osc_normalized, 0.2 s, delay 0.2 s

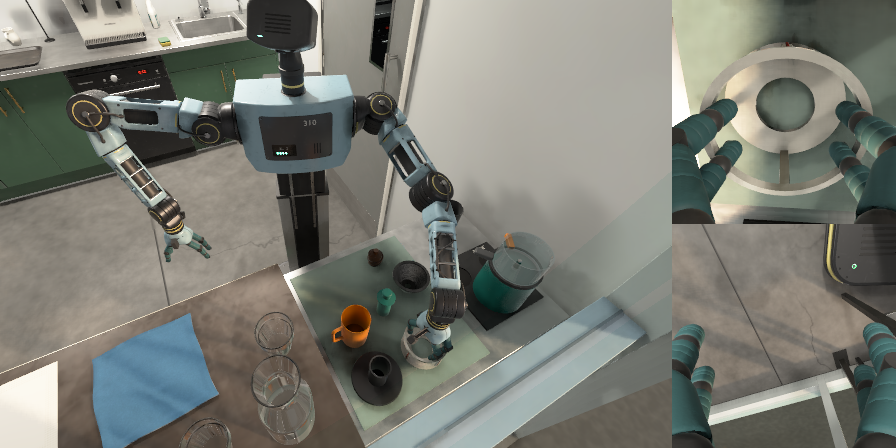R 169 -419 28, 0 0 -100, 0 100 0, 112, tips 19 -66 131, 19 66 131, -19 66 131, -19 -66 131. L 587 307 58, 0 0 -100, -91 -42 0, 71, tips 18 46 132, 19 -42 132, -19 -42 132, -19 45 131. Base. Camera 916 -1 965, -66 9 -75, 13 99 1

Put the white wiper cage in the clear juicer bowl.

[0.000, 0.000, 0.000, 0.000, 0.000, 0.000, -1.00, 0.000, 0.000, 0.000, 0.000, 0.000, 0.000, 0.000, 0.000, 0.000, 0.000, 0.000, 0.000, -0.038, 0.072, 0.268, 0.000, 0.000, 0.000, -1.00, 0.000, 0.000, 0.000, 0.000, 0.000, 0.000, 0.000, 0.000, 0.000, 0.000, 0.000, 0.000, 0.000, 0.000, 0.000]
